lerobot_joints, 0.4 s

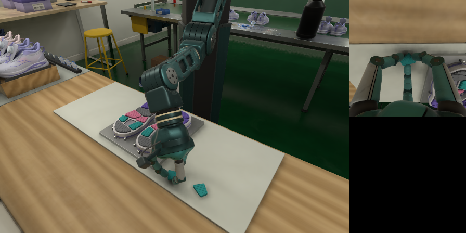R joints 35 43 51 30 -66 129, 574 -288 852, 0 -1 -100, -98 -18 0, 23, tips 0 -20 152, 17 10 152, -18 10 153. Torso joints 695. Base. Camera 934 -347 1300, -79 15 -59, 19 98 -1
{"j1.pos": 35.2, "j2.pos": 42.5, "j3.pos": 51.2, "j4.pos": 29.7, "j5.pos": -66.3, "j6.pos": 129.1, "grip.pos": 16, "thumb_x.pos": 0.0, "thumb_y.pos": -19.6, "thumb_z.pos": 152.5, "index_x.pos": 17.1, "index_y.pos": 9.8, "index_z.pos": 152.0, "middle_x.pos": -18.0, "middle_y.pos": 10.4, "middle_z.pos": 152.5, "t1.pos": 694.9, "forward.pos": 0.0, "left.pos": 0.0, "turn_left.pos": 0.0}

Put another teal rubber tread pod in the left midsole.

{"j1.pos": 39.3, "j2.pos": 32.7, "j3.pos": 78.1, "j4.pos": 38.9, "j5.pos": -81.0, "j6.pos": 109.5, "grip.pos": 6, "thumb_x.pos": 0.0, "thumb_y.pos": -14.1, "thumb_z.pos": 150.2, "index_x.pos": 11.0, "index_y.pos": 6.4, "index_z.pos": 149.2, "middle_x.pos": -10.7, "middle_y.pos": 5.8, "middle_z.pos": 149.3, "t1.pos": 694.9, "forward.pos": 0.0, "left.pos": 0.0, "turn_left.pos": 0.0}
